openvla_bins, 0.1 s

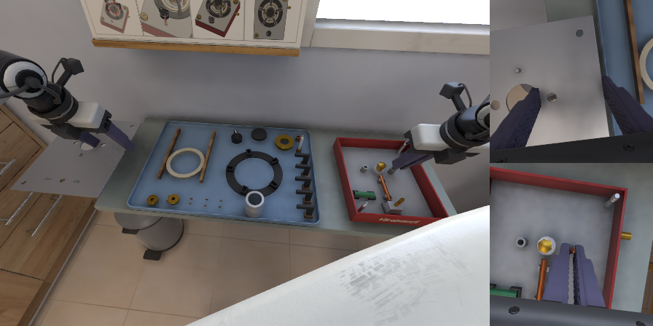R 412 3 572, 3 34 94, 100 6 -5, 7. L -351 -48 579, 3 35 94, 99 8 -6, 81. Base. Head -20 52. Camera 516, 0 -62 -79

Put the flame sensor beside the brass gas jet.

128 129 129 128 128 128 10 128 128 128 128 128 128 142 128 128 128 128 128
